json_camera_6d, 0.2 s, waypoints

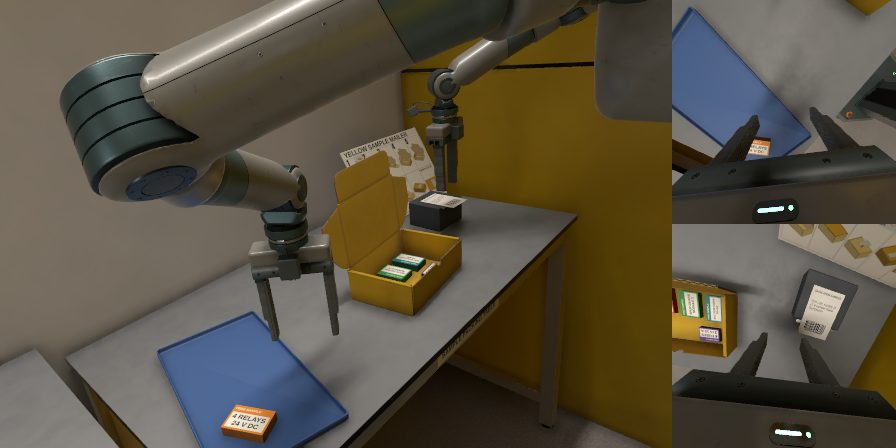R 300 -113 1282, 12 91 39, 59 -38 71, 61. L -54 182 823, 13 92 38, 99 -11 -7, 94. Base. Camera 584, -12 -92 -38
{"right": {"position": [0.300, -0.113, 1.282], "rotation": [-0.796, -0.143, 0.589, 0.593, -0.380, 0.710], "gripper": 0.061}, "left": {"position": [-0.054, 0.182, 0.823], "rotation": [0.019, -0.386, 0.922, 0.992, -0.110, -0.066], "gripper": 0.094}, "base": [0.000, 0.000, 0.000]}

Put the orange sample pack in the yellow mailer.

{"right": {"position": [0.300, -0.113, 1.282], "rotation": [-0.796, -0.143, 0.589, 0.593, -0.380, 0.710], "gripper": 0.061}, "left": {"position": [-0.096, 0.213, 0.782], "rotation": [0.166, -0.397, 0.903, 0.979, -0.044, -0.199], "gripper": 0.094}, "base": [0.000, 0.000, 0.001]}
